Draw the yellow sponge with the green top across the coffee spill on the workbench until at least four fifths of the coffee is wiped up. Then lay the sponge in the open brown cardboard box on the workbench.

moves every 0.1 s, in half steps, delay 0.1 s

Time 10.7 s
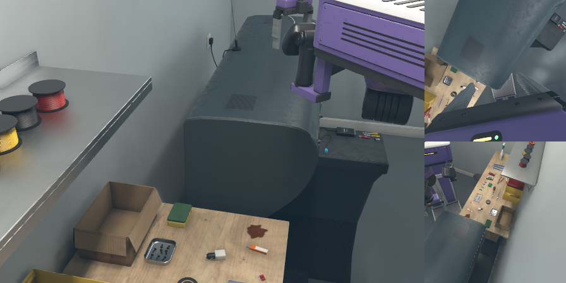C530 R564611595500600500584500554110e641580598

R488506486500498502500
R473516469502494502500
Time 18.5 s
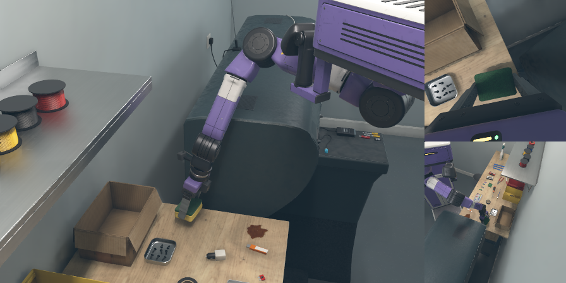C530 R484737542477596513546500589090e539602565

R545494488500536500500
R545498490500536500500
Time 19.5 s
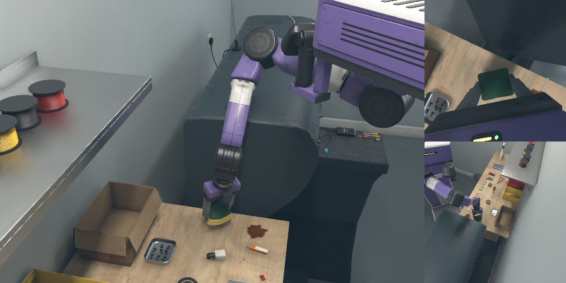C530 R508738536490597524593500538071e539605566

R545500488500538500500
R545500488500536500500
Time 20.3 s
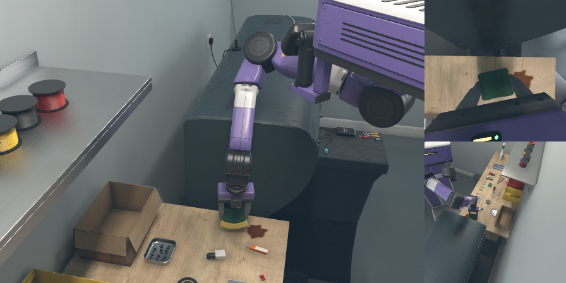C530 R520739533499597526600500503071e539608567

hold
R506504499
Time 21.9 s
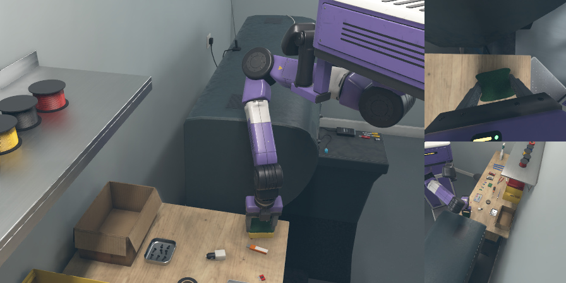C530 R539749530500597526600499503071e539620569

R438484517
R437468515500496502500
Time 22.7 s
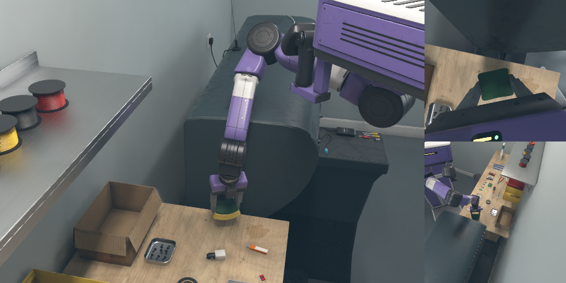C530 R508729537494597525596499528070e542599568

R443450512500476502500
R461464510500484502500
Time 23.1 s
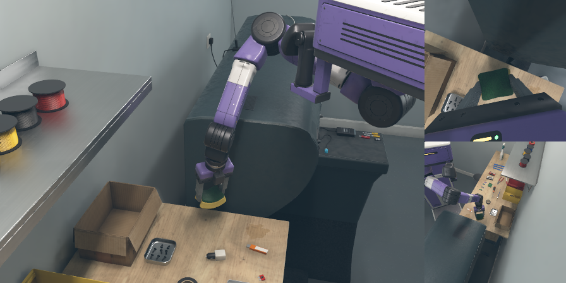C530 R499721538490597524592500540070e544594568

R502498500
hold
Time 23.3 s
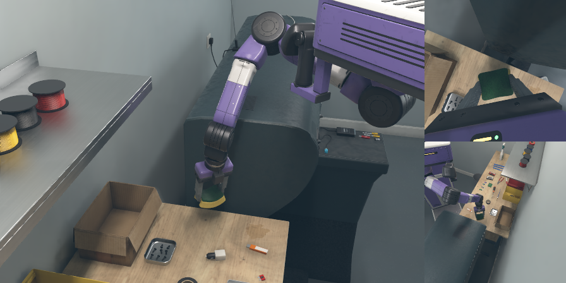C530 R499721539490597524591499540070e544594568

hold
Re507522521
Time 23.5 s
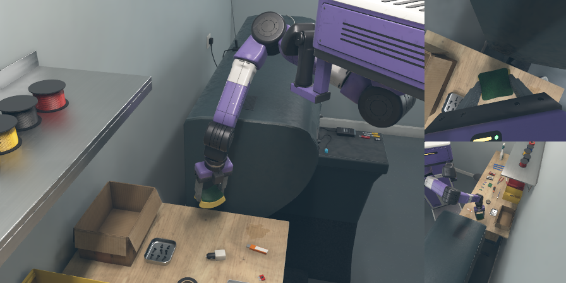C530 R499721539490597524591499540070e544594568

Re516546542
Re521560550
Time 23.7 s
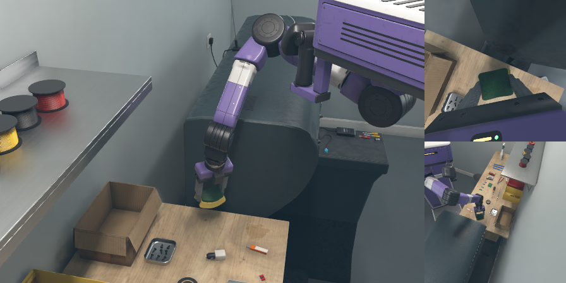C530 R499721538490597524592499540070e545599573

Re523564547
R502498500e522566541
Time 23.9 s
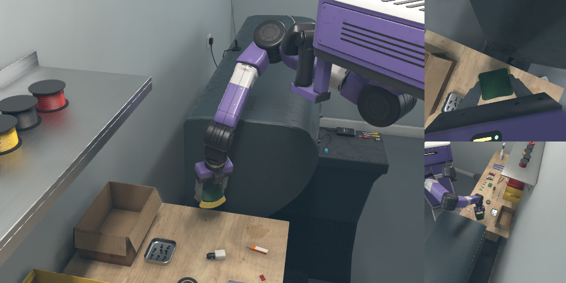C530 R499721538490597524591499540070e548606578

Re523568537
Re523576531
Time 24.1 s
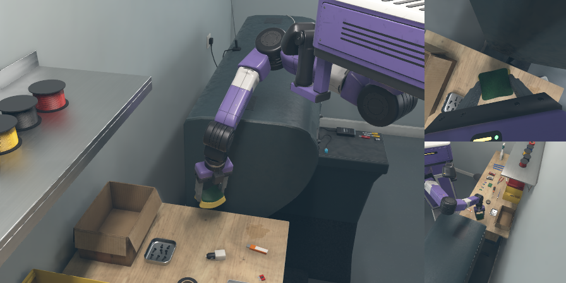C530 R499721538490597524591499540070e550613582

Re519566524
hold
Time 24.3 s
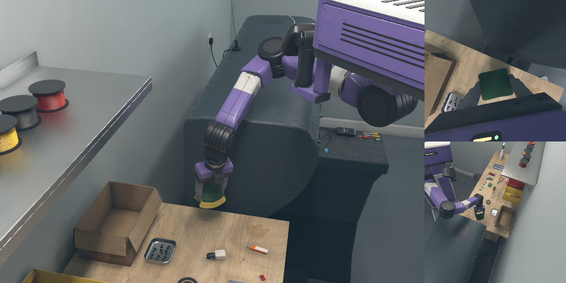C530 R499721538490597524592499540070e553621585

hold
hold
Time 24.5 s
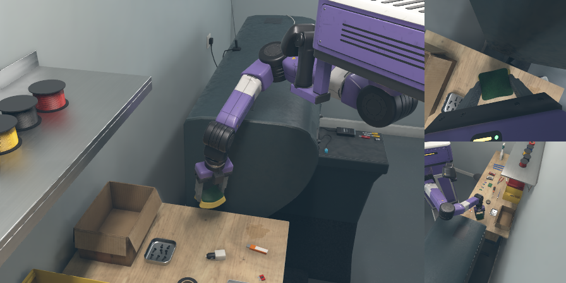C530 R499721538490597524592499540070e553621585

hold
R496494499500498500500
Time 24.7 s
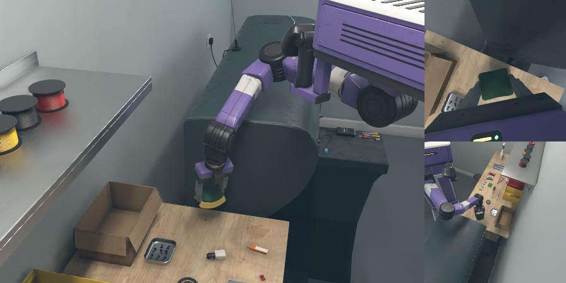C530 R499721538490597524592499540070e553621585

R480488499500492500500
R459480496500484502500
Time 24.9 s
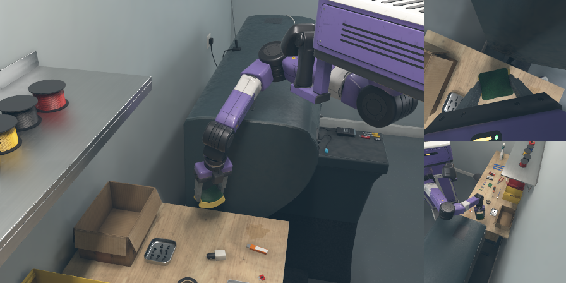C530 R497720538489597524590499543070e552621584

R436472493500474502500
R420466491502468502500
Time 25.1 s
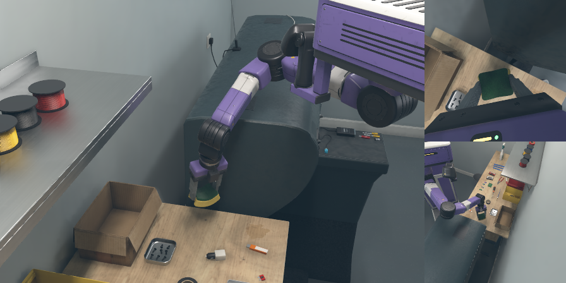C530 R490718537487596523586500551070e550619582

R412466492503466504500
R410470490501464504500
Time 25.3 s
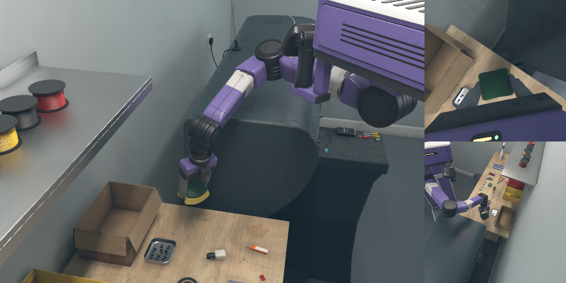C530 R481715536483596522579500562070e547618579

R410474490501464504500
R412478488503464504500
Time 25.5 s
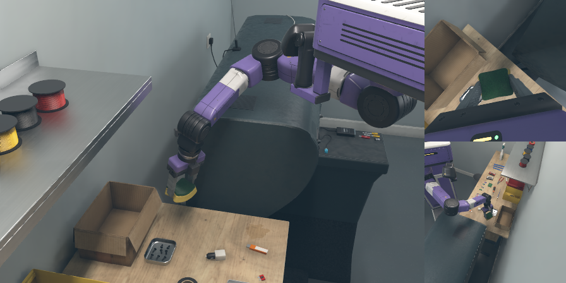C530 R471712535479596519570501572070e544617576

R412484490503464504500
R412488490503466504500
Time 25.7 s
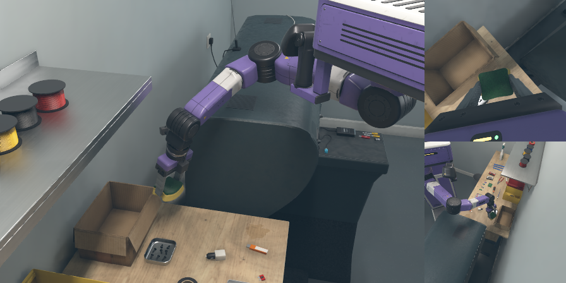C530 R461710534476596517559500581070e541618572

R410492490501466504500
R410494488501464504500
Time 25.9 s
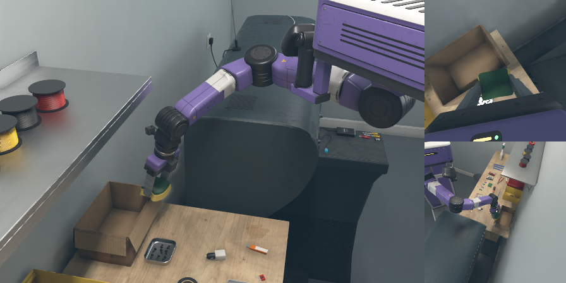C530 R450710533474595514548500588070e538620567

R412498490503464504500
R418506491503468504500
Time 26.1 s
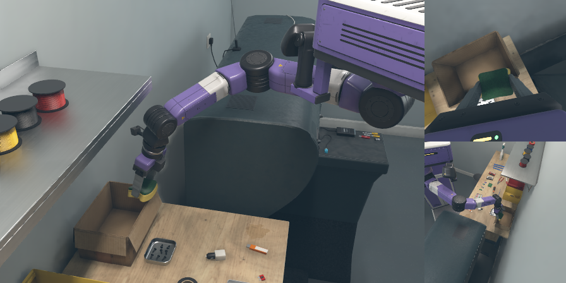C530 R441710532471595511536500593070e534623561

R434522493501474504500
R455546494501482504500
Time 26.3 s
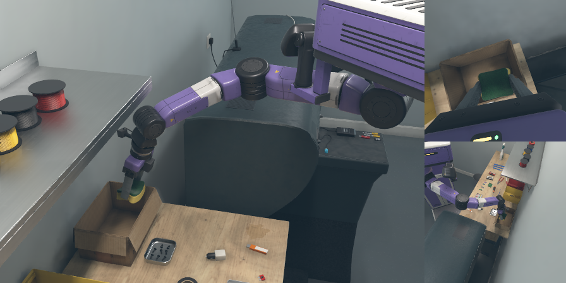C530 R433712531470595508526500597070e531627555

R477574497
R492590499500498502500
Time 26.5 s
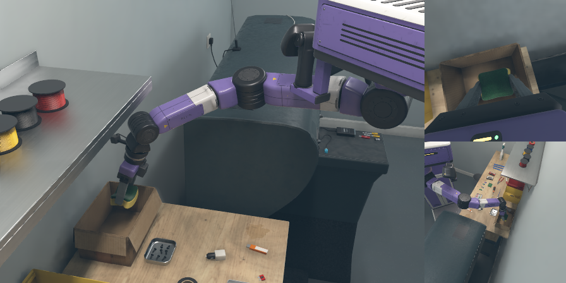C530 R429720530469595507522500597070e530633550

R500596500
R504588499
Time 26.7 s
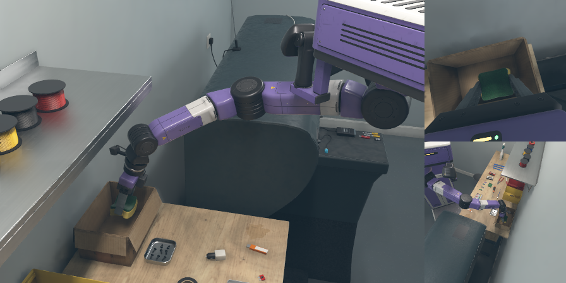C530 R429731530469595507522500598070e529640546

R504566499
R502546502
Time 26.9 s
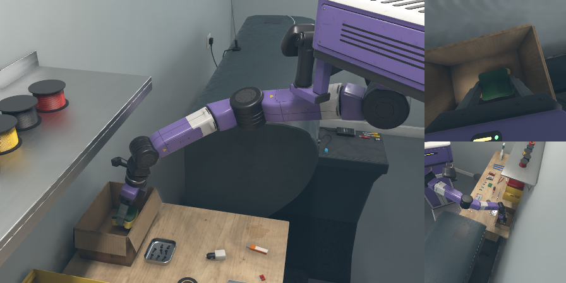C530 R429739530469595507522500598070e529645543

R502536500
R504526499
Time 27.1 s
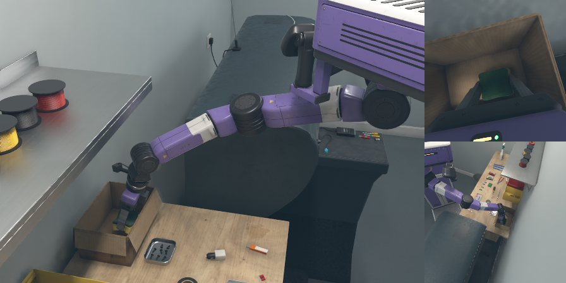C530 R429744530469595507522500598070e529649540

R502510500
R502502502
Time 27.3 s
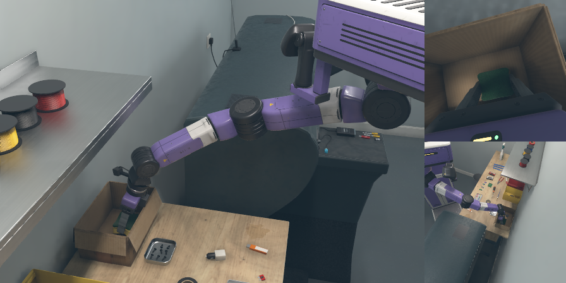C530 R429745530468595507522500598071e529650539

R504500499
hold
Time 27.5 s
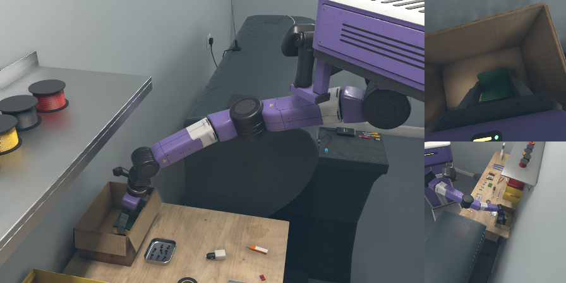C530 R429745530468595507522500598071e529650539

hold
R502498500500500500538
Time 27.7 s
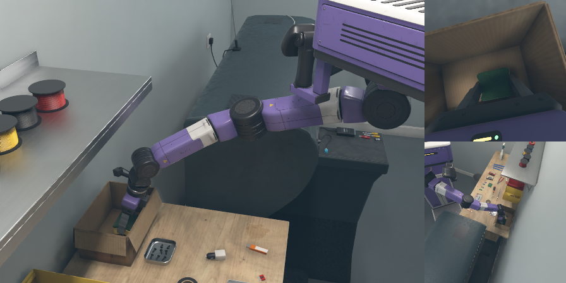C530 R429745530468595507522500598071e529650539

hold
hold
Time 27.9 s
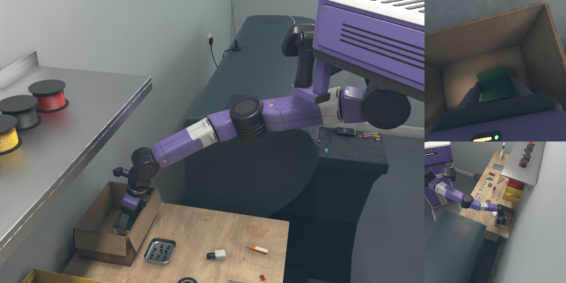C530 R429745530468595507522500598073e529650539

hold
hold
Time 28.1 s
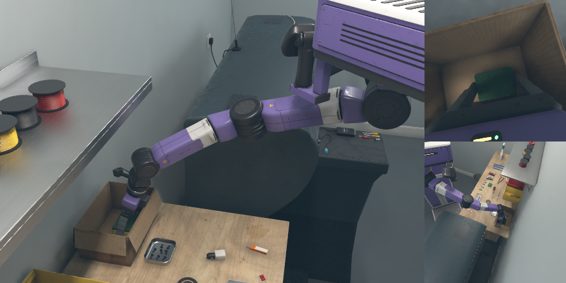C530 R429746530468595507522500598109e529650539

R502494502
R504488501
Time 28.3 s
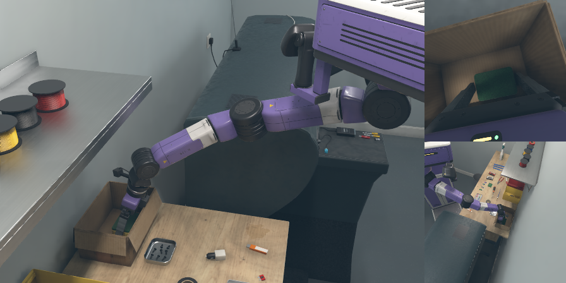C530 R429746530468595507522500598109e529650539

R506474499
R508454499
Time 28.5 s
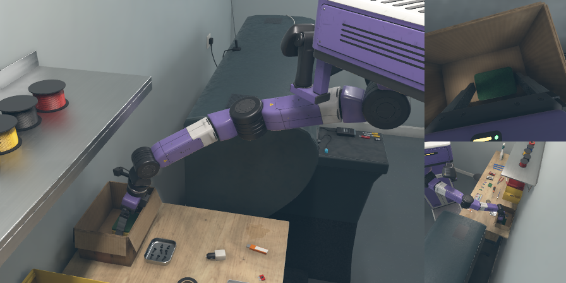C530 R430744530468595507522500598109e530648541

R510432499
R514418498
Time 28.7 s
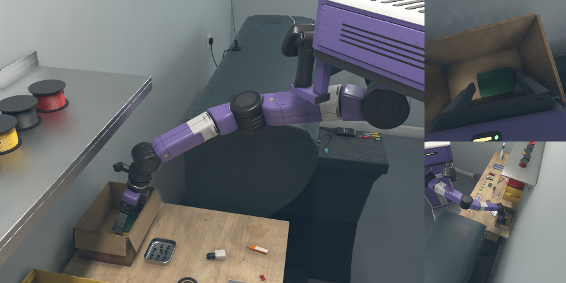C530 R430737530468594507522500598109e530643546

R516410498
R516408498
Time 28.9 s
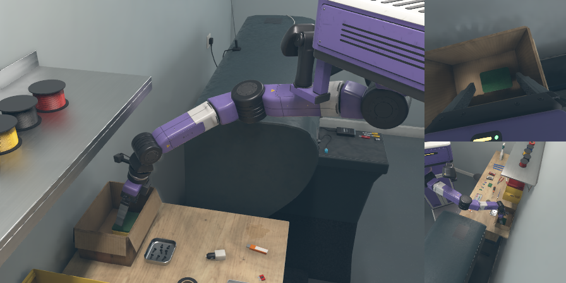C530 R432727530468594507522500598109e531637552

R514408496
R514416496
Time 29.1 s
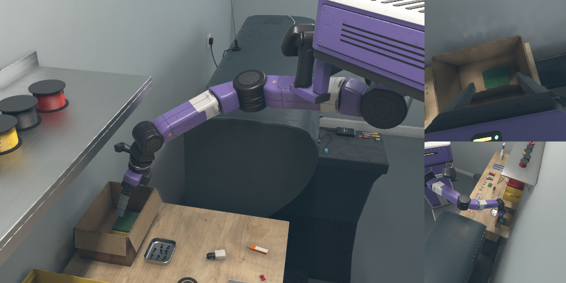C530 R433718529468594507522500598109e532630555

R512434498
R510456499
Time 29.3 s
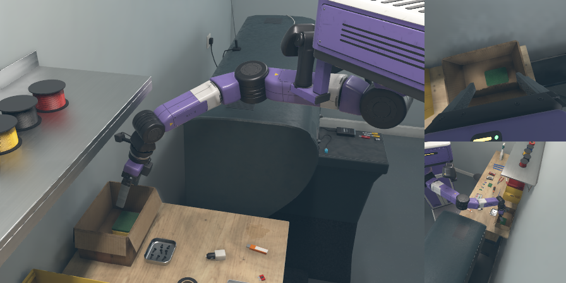C530 R434710529468594507522500598109e532625557

R506478499
hold
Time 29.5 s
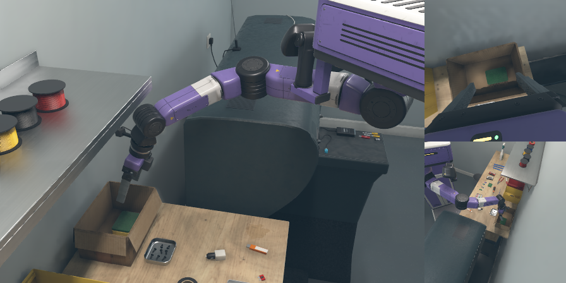C530 R435708529468595507522500598109e533624558

hold
hold
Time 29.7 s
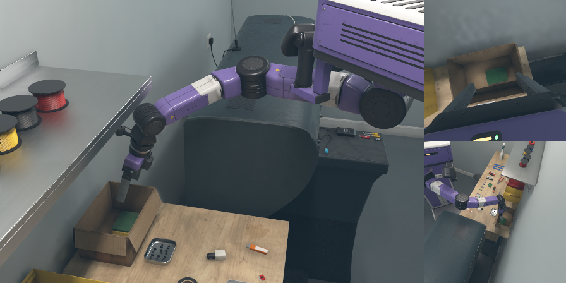C530 R435708529468595507522500598109e533624558

R502496500
hold
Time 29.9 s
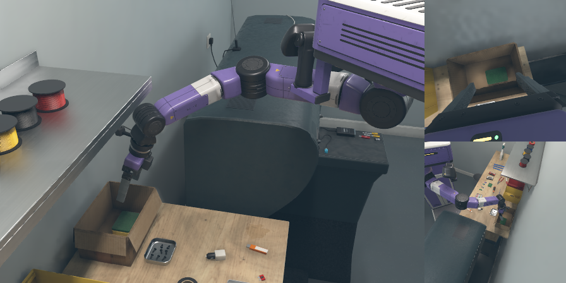C530 R435708529468595507522500598109e533624558

hold
hold
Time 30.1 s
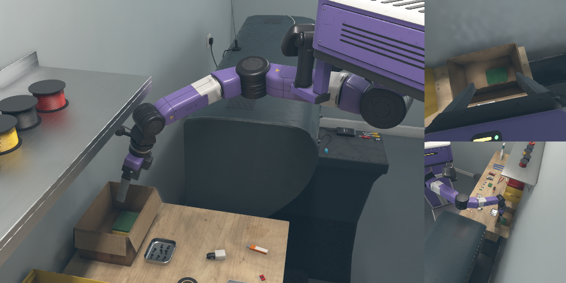C530 R435708529468595507522500598109e533624558

hold
hold
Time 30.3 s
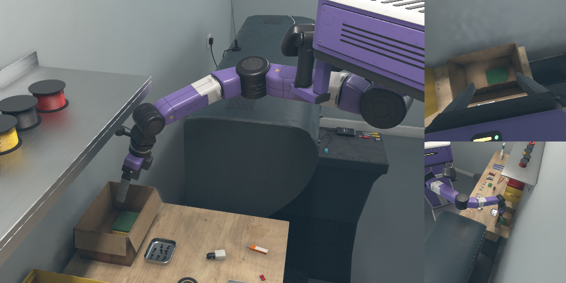C530 R435708529468595507522500598109e533624558

hold
hold
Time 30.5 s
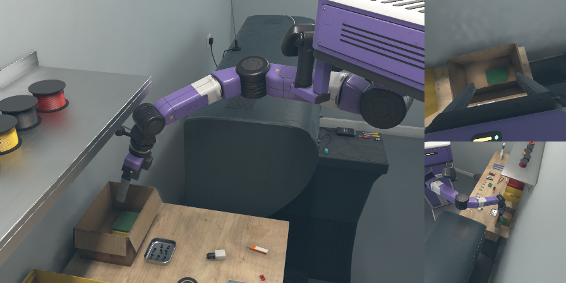C530 R435708529468595507522500598109e533624558

hold
hold
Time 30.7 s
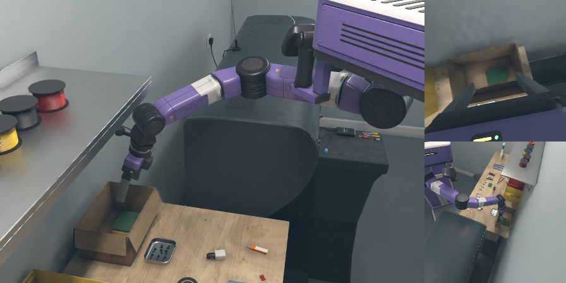C530 R435708529468595507522500598109e533624558

hold
hold
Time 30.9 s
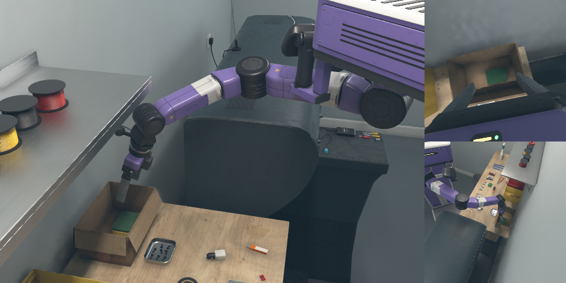C530 R435708529468595507522500598109e533624558

done
